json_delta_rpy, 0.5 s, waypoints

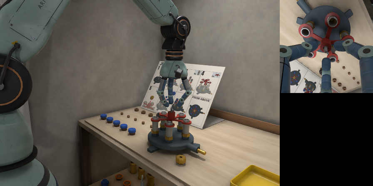R 464 -59 176, -1 0 -100, -36 93 0, 33, tips 0 -25 145, 20 12 145, -21 12 146. Camera -91 -538 379, 63 74 -23, 76 -65 0

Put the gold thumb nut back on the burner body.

{"arm": {"position": {"x": -48.3, "y": -72.5, "z": -50.0}, "rotation": {"roll": 0.1, "pitch": 0.1, "yaw": -18.9}, "grip": 0.30, "thumb": {"thumb_x": 0.0, "thumb_y": -2.8, "thumb_z": 0.6}, "index": {"index_x": 4.5, "index_y": 2.9, "index_z": 1.5}, "middle": {"middle_x": -3.3, "middle_y": 2.1, "middle_z": 0.7}}}
